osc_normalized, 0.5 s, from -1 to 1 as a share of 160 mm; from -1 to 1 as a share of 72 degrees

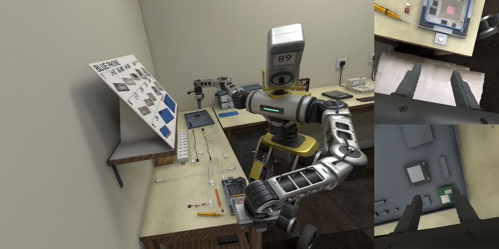R -79 -764 78, 6 -4 -100, -56 -83 0, 49. L 557 184 49, -20 -28 -94, -80 59 0, 50. Base. Camera 899 425 612, -51 -75 -41, -77 62 -17

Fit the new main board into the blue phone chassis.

[-0.231, 0.034, -0.158, 0.020, 0.035, 0.031, 0.10, 0.000, 0.000, 0.000, 0.000, 0.000, 0.000, 0.10, 0.000, 0.000, 0.000]
